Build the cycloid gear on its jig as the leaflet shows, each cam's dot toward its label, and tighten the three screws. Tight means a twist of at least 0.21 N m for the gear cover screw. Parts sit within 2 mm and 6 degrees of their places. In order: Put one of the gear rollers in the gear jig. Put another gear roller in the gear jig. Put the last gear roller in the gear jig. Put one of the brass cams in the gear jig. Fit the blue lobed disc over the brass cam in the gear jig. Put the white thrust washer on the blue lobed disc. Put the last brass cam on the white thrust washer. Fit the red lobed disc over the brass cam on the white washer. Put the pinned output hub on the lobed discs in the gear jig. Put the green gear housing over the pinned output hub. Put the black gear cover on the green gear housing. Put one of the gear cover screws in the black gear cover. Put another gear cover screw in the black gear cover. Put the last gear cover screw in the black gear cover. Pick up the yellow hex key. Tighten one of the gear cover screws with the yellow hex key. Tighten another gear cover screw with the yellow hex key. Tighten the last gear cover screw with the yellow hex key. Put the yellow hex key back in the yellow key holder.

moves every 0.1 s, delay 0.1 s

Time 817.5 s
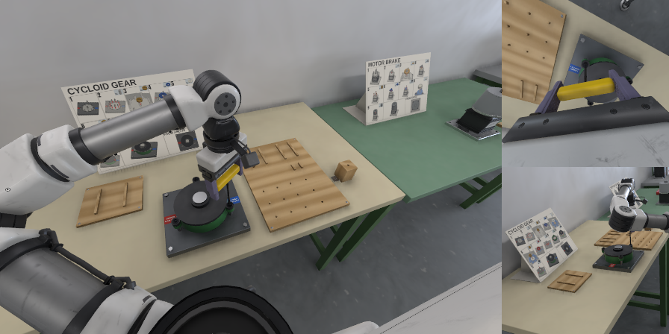C546 R487598330500600500436500423084e415555279

R500502500499557500500e499501500
R500502500499557500500e500498499
R499502500499557499500e499504500
R499502500499557499500e499503499
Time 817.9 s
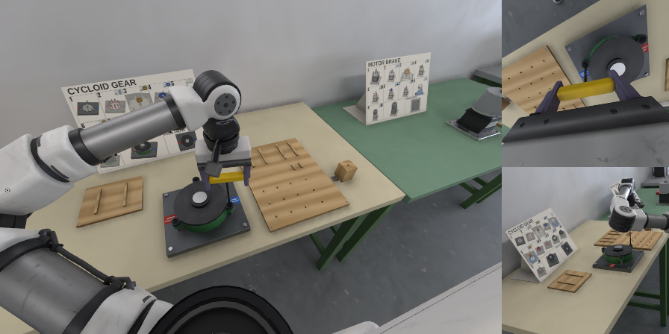C546 R487598330499600500400499495084e415555278

R499502500500557500500
R500502500500553500500e498518507
R500502500500534500500
R500502500500514500500
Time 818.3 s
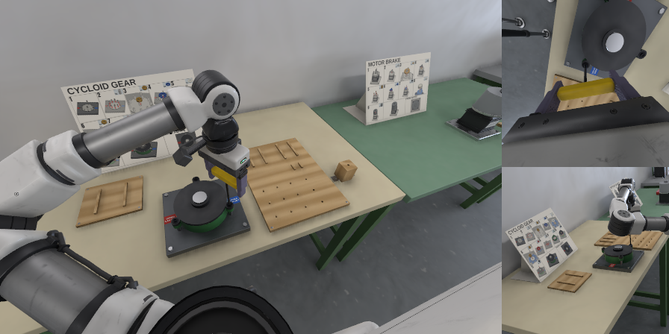C546 R487598330500600500424500565084e414559280

hold
hold
R500498500500494500500
R500495500500484500500
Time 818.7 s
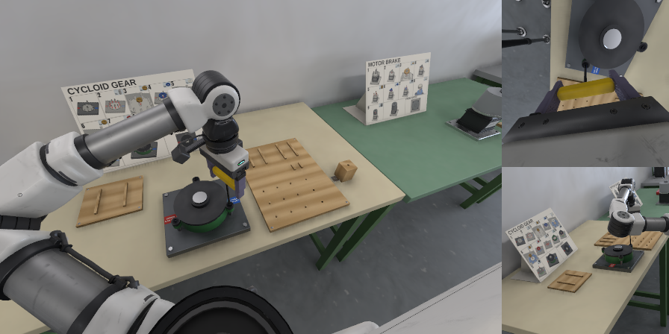C546 R487598330500600500427499569084e414561280

R500494500500466500500
R501496500500450500500e503473489
R500499500500442500500e504469485
R500500500500441499500
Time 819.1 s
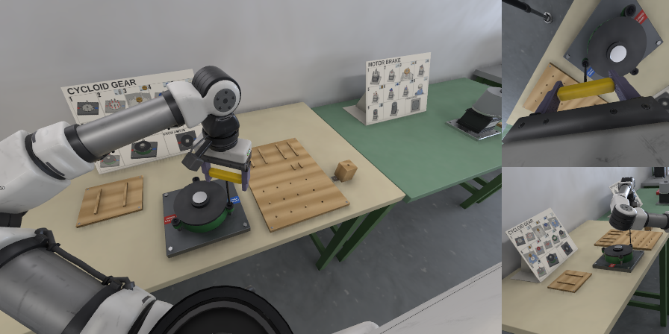C546 R487597330499600500402499519084e415553278

R501500500500441499500e503484492
R501499500500441500500e501493497
R501500500500441500500e501498500
R501500500500441500500e500501501
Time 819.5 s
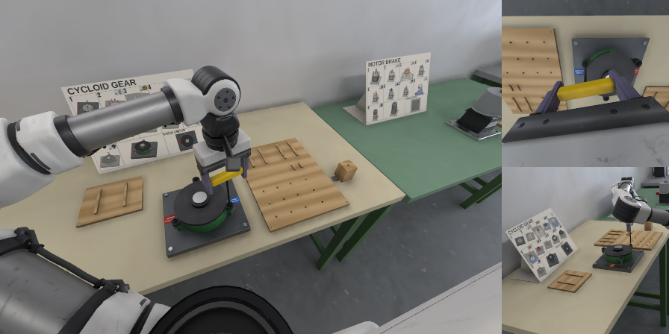C546 R487597330500600500416500446084e417545274

R500500501500441500500e500499500
R500500501500441500500e500501501
R500500501500441501500e498505502
R500500501501441501500e501499500
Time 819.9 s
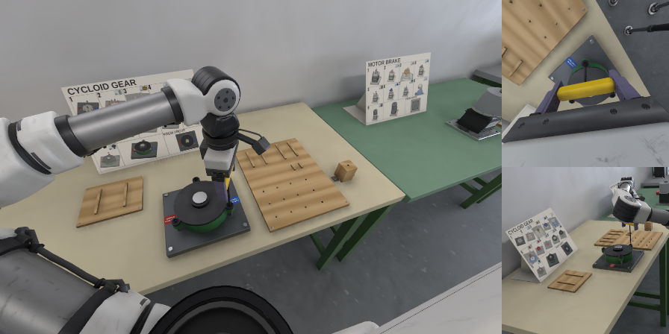C546 R487597330500600500498500400084e417545274

R500500501501441500500e501498499
R500499500500441500500e499502501
R499500500500441500500e500500500
R499500501500441500500e500500500
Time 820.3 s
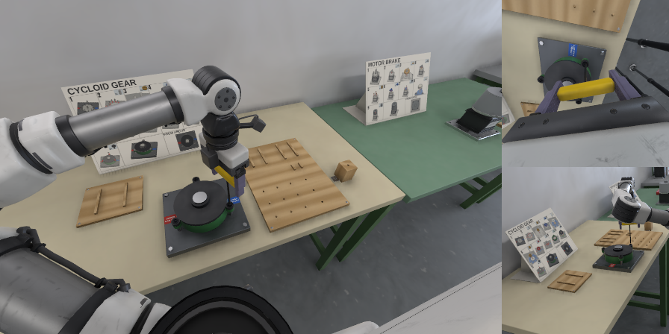C546 R488597331500600500575500434084e417546275

R499500500500441500500e500501500
R500500500500441500500e500499499
R500500500500441501500e500498499
R499500500500441501500e500499499
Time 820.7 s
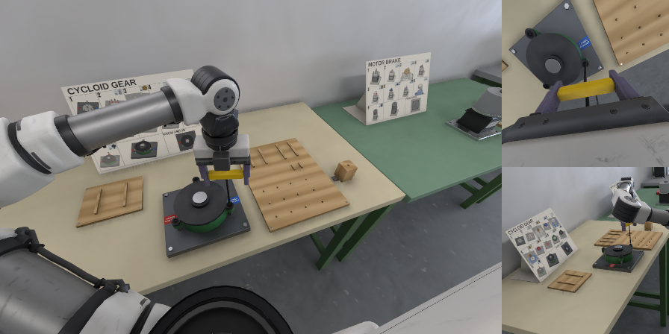C546 R487597331500600500599500515084e417545274

R499500499500440500500e499502499
R500500499500440500500e498505501
R500501499500441500500e500499499
R500503500500445501500e499501500
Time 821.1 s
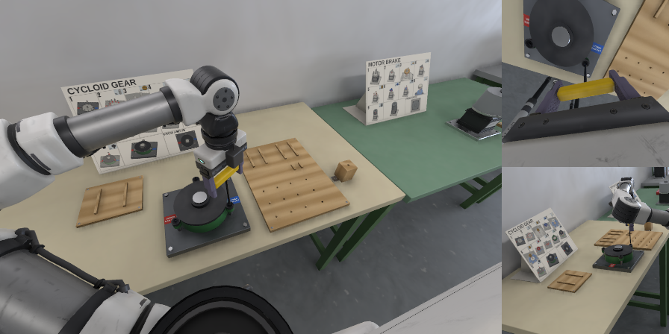C546 R487597331500600500560500580084e416546274

R500505500500465501500
R500506500500491500500
R500504500500521500500
R500502500500543499500
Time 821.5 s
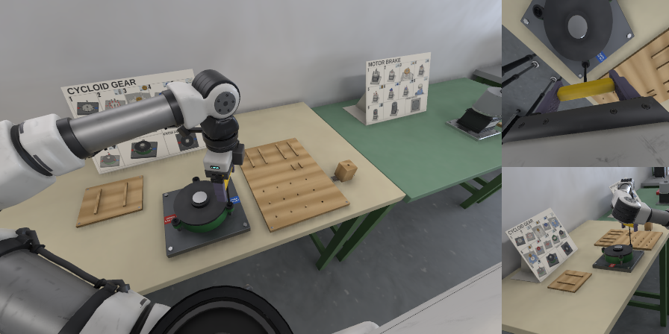C546 R487598331500600500517500598084e416546274

R500502501500554499500
R500502501500557499500
R501502501500557500500e499511506
R501502501500557500500e500504503
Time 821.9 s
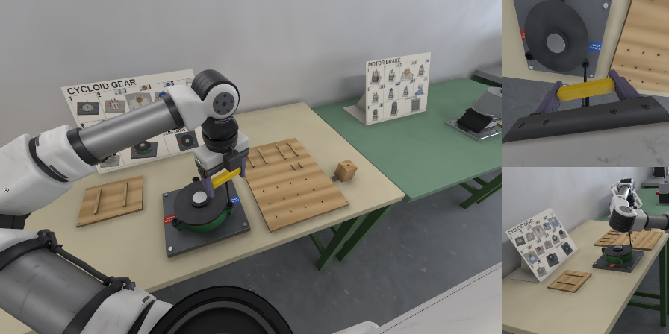C546 R487598331500600500581500558084e415555278

R501502500500557499500e500498498
R501502500500557499500
R501502500500557499500e499502499
R501502500499557499500e500499499
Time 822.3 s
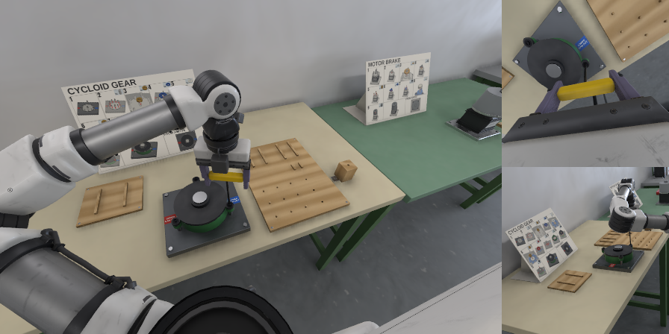C546 R487598331500600500600501490084e415556279

R501502500499557499500e500497498
R501502500500557499500e499505501
R501502500500557499500e499503500
R501502500500557499500e499505501
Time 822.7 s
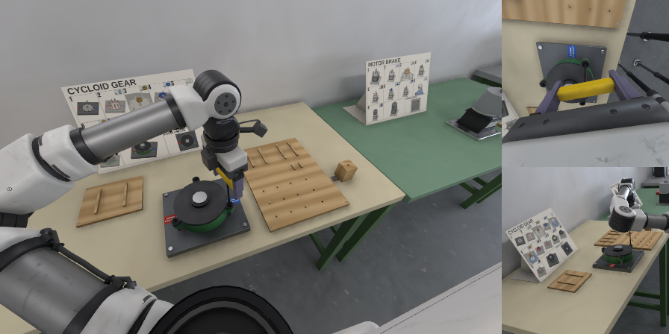C546 R487598331500600500552500415084e415555279

R501502499500557499500e499501498
R500502499500557499500e500500498
R500502499499557499500e499502499
R500502500499557500500e499502500
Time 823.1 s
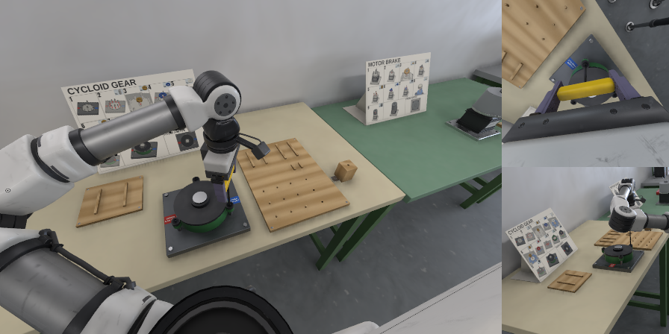C546 R487598330500600501473500404084e415555279

R500502500499557500500e499503501
R500502499500557499500e499500497
R500502499500558499500e499503499
R500502500500558500500e499501499
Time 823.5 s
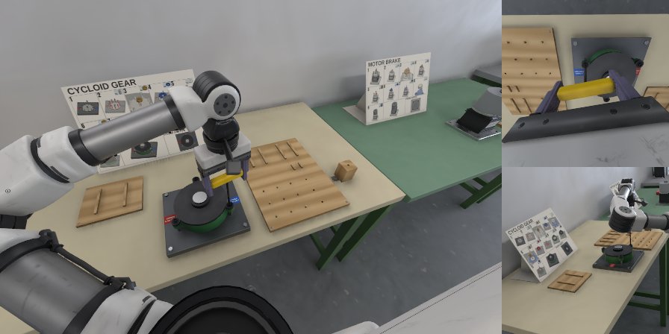C546 R487598330500600500411500455084e415555278

R500502500499557500500e500501501
R499502500499557500500e500499499
R499502500500557499500e499508501
R499502500500553499500
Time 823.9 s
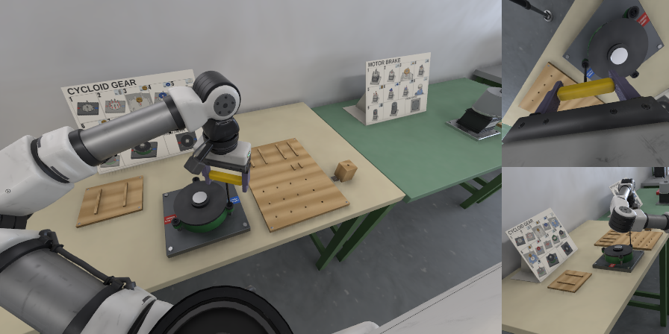C546 R487599330499600500403499526084e415556278

R500502500500534500500
hold
R500502500500503500500
hold
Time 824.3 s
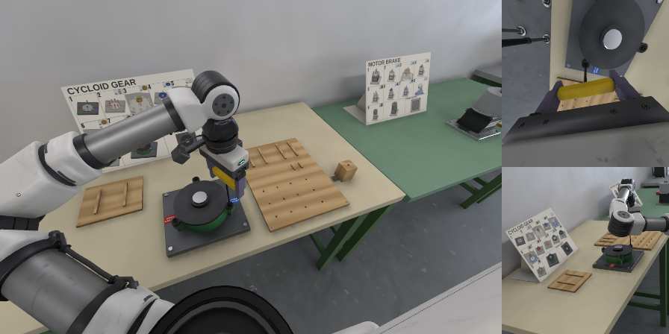C546 R487598330500600500427499569084e414560280

hold
R500498500500494500500
R500495500500484500500
R501494500500466500500
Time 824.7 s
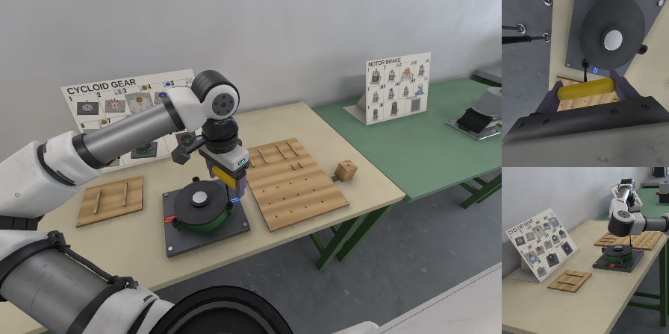C546 R487598330500600500423500564084e414560280

R501496500500450500500
R500499500500443500500e504470486
R500500500500441500500
R501500500500441500500e504482492
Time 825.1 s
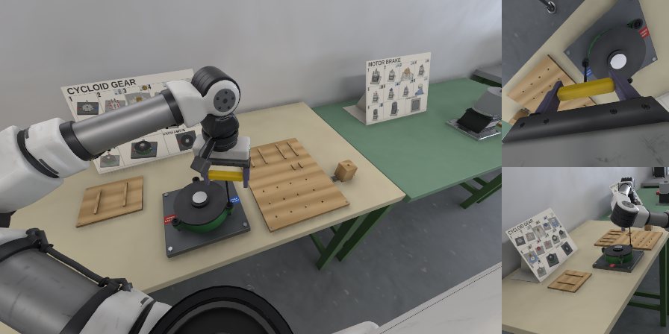C546 R487597330500600500400500497084e416550276

R501499500501441500500e501494497
R501500500501441500500e500500500
R500500500500441500500e499504502
R500500501500441500500e501498500
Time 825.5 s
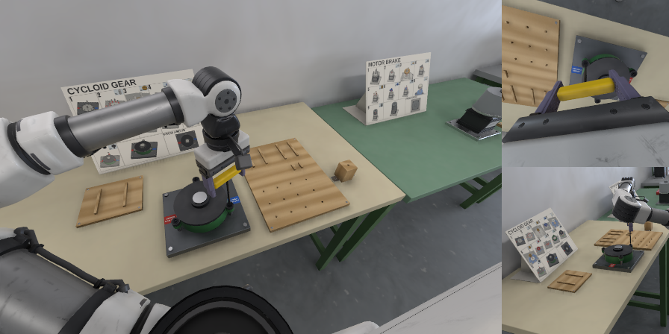C546 R487597330500600500438500422084e417545274

R500500501500441500500e501498500
R501500501500441500500e499503502
R500500501501441500500e500499499
R500500501501441500500e500499499
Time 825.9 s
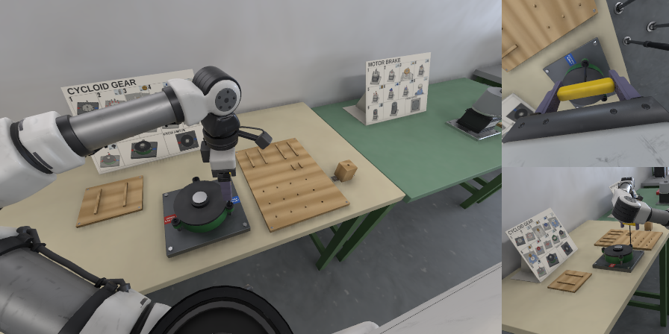C546 R488597331500600500520500402084e417545275

R500500500500441500500e499503501
R500500500500441500500e500502501
R499500501500441500500e499502500
R499499500500441500500e500500500
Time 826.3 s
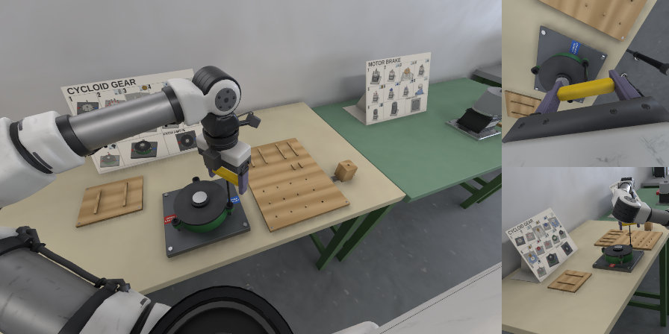C546 R487597331500600500588500452084e417545274

R499499500500441500500e500499499
R499500500500441501500e500501501
R500500500500441501500e500499500
R500500500500440500500e500498498
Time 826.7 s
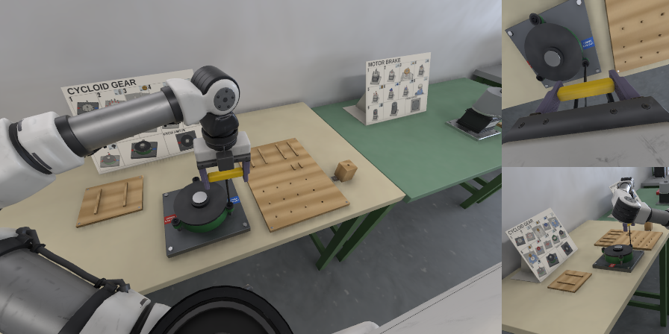C546 R487597331500600500593500536084e417546274

R499500499501440500500e499503499
R499502499500441500500e499500498
R500503499500445500500e499502500
R500505500500465501500
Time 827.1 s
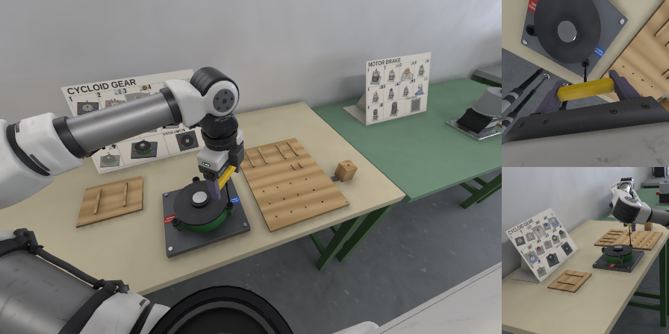C546 R487597331500600500532500595084e416546274

R500506500500491500500
R500504500500521500500e497514506
R500502500500543500500e496517507
R501502501499554500500
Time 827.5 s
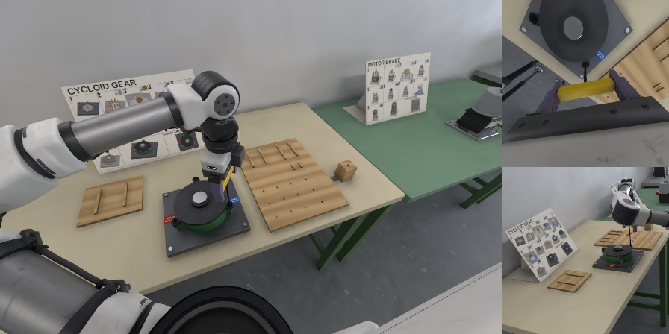C546 R487598331500600500533500594084e416548275

R501502501499556499500
R501502501500557499500e497516506
R500502500500557499500e498510502
R501502500500556499500e499504500
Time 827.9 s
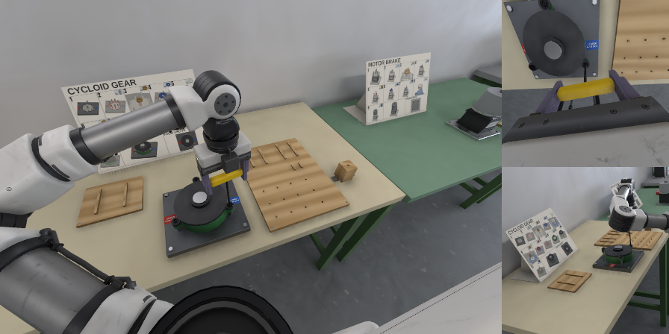C546 R487599331499600500591501541084e415555279

R501502500500556499500e500503500
R501502500499557499500e500497498
R501502500500557499500e500503501
R501502500500556499500e500501500
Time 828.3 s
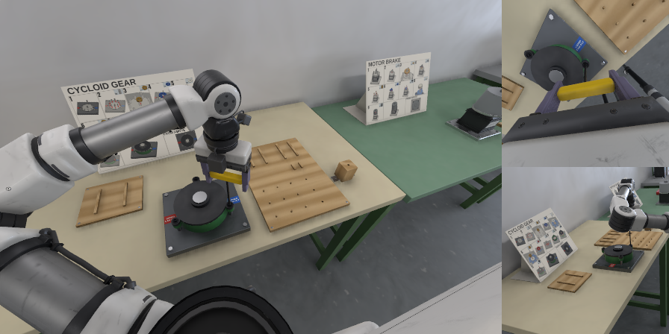C546 R487598331500600500592500461084e415555279

R501502500500556499500e500505502
R501502500499557499500e499501499
R501502500500557499500e500500499
R500502499500556499500e499500497
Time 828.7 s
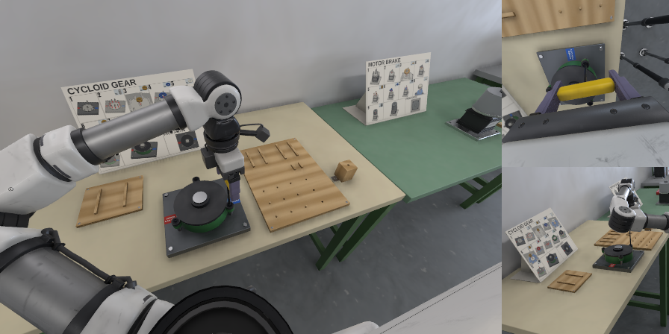C546 R487598331500600500535500406084e415555279

R500502499500556499500e499505500
R500502499500557500500e499502499
R500502499499557500500e500503502
R500502500499557500500e499501500
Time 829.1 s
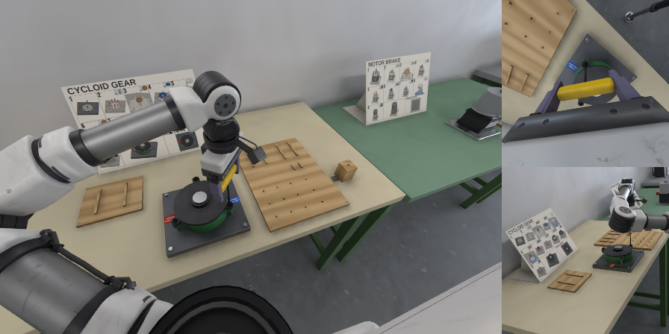C546 R487599330500600501456500410084e415556279

R500502500499553500500e499500499
R500502500500534499500
hold
R500502500500504500500e500499499
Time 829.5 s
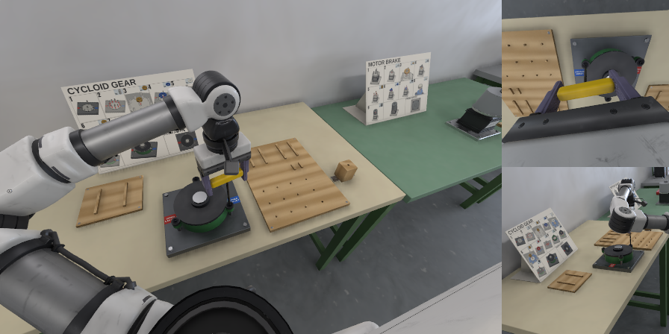C546 R487598330500600500413500450084e415556279

hold
hold
R500502499500511500500
R500502499500521500500e499500499
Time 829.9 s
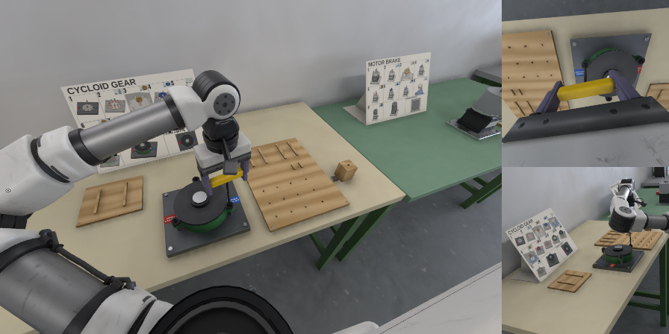C546 R487598330500600500412500452084e415555278

R500502499500526500500e500494496
R500502500500525500500
R500502500500517500500
hold
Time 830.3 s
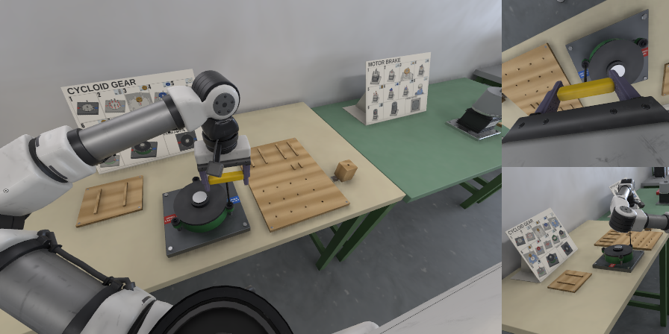C546 R487598330500600500402500481084e415555278

hold
R501501499501495500500
R501499499501489500500
R501496500500490500500
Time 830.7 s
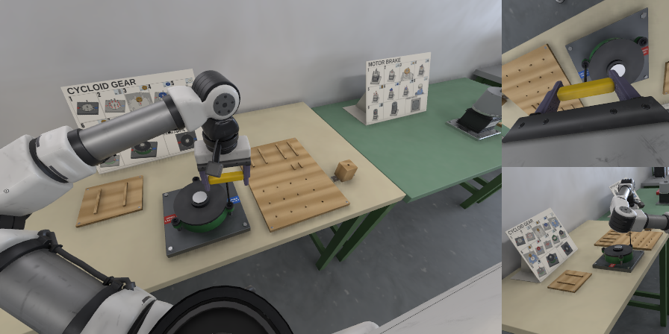C546 R487598330500600500402500478084e415555278

R501491501
R507486503
R515484506
R529490513500499500500
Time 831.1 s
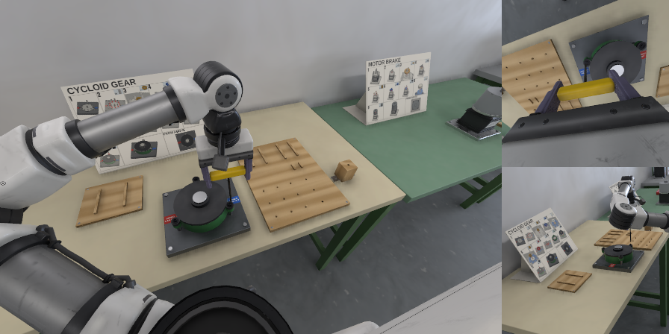C546 R489594331500600500404500472084e416552279

R541496519e526482537
R548500521
R549500521501499500500
R550500522
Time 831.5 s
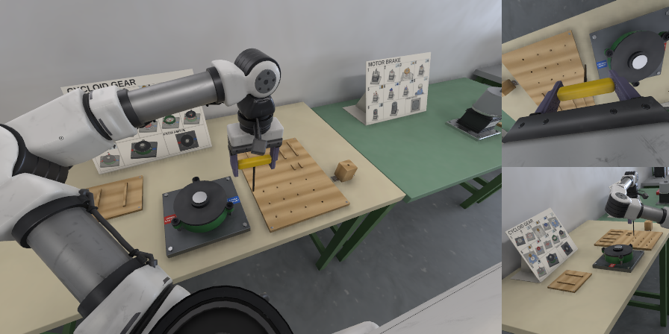C546 R507592338500600500404500471084e426545293

R550499522e539500542
R550500522500499499500e540510543
R549501522e542508538
R549500522501499500500
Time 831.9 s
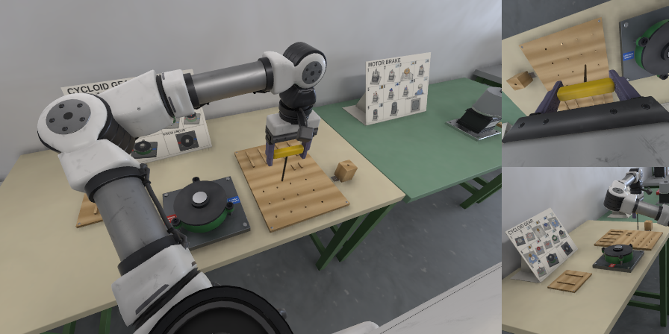C546 R528593348500600499405500469084e443545311

R549500521501499500500
R550500522
R549500522
R549499522501499500500
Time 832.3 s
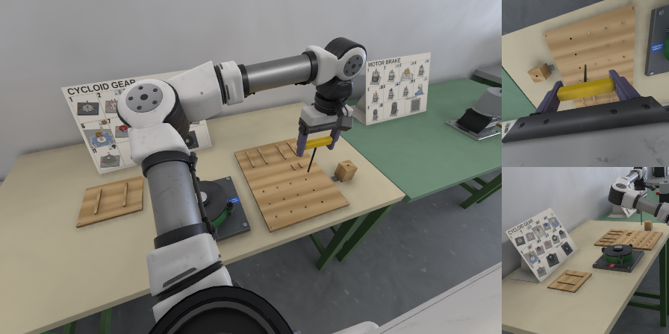C546 R549593357500600499405499468084e463545323

R549499522
R550500522501499499500
R549501522
R547502522501499499500
